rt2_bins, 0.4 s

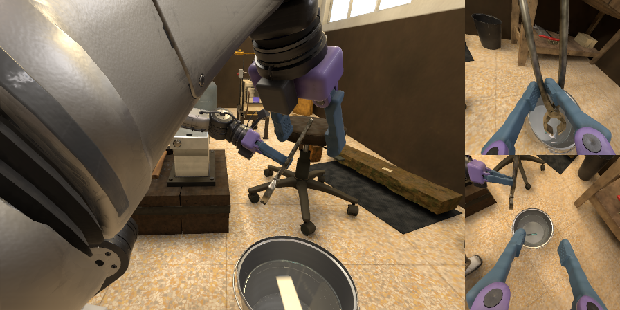R 501 9 446, 42 40 -81, 68 -73 -1, 60. L 561 270 285, 81 -47 -35, -24 -81 53, 10. Camera 373 -298 548, 8 92 -39, 100 -7 3

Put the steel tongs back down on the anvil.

0 102 84 144 137 115 106 103 87 193 147 146 175 145 254
